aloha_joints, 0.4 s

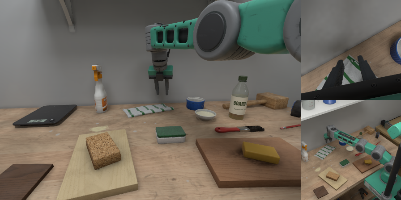R joints -21 64 12 19 35 61 3, 797 153 958, 40 -14 -91, -30 -95 2, 36. Torso joints 526. Camera 47 280 1150, 95 -8 -30, -9 -100 -1
[-0.360, 1.120, 0.203, 0.326, 0.613, 1.072, 0.058, 0.33, 0.526]

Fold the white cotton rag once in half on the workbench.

[-0.358, 1.155, 0.176, 0.315, 0.648, 1.057, 0.110, 0.37, 0.527]
